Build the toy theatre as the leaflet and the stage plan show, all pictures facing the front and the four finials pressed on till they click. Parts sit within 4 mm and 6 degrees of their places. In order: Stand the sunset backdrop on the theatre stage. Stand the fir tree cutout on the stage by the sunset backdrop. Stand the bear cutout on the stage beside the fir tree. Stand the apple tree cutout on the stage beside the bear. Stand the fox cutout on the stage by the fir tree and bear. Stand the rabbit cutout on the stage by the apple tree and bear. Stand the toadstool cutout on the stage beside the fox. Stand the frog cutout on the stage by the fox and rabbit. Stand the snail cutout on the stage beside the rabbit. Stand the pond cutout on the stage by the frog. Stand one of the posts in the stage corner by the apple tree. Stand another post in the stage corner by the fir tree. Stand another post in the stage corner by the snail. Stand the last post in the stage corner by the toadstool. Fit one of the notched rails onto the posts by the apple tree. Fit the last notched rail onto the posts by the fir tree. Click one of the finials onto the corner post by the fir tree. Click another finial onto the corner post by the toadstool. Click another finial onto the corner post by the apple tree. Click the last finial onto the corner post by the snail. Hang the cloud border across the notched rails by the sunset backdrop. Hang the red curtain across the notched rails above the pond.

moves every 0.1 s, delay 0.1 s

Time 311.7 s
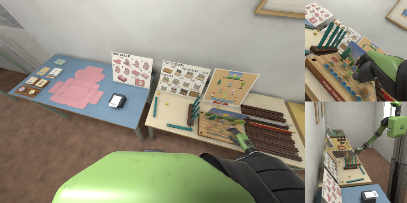C559 R635684287501592540497460592032t516544623i521591626m504590627r491533567e603598212

Ri500501500
Rm500504499
hold
hold
R493500508
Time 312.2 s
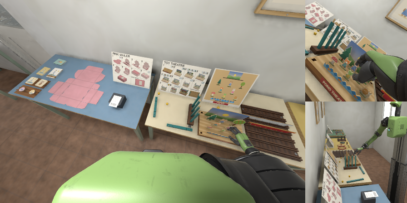C559 R635684287501592540497460592038t516543623i521593626m504598625r491533567e603598212

R484500516498501499500
R475499525497502498500
R470498528497502497500
R467495529497503497500
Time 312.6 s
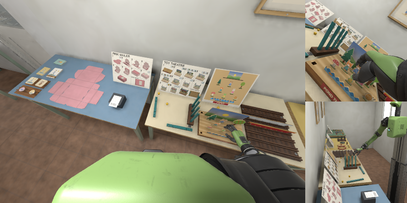C559 R629685293503592538498462592038t515543623i521593626m504598625r491533567e602598211

R467492527496503498500
R467490525496504498500
R467488522497504498500
R466485520497504498500
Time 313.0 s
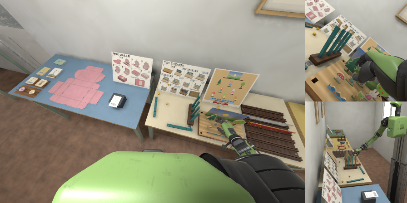C559 R616682304508594533501467594038t515543623i521593626m504598625r491533567e601600211

R466483518497504499500
R467481516497505499500
R468480514497506500500
R469478512497506500500
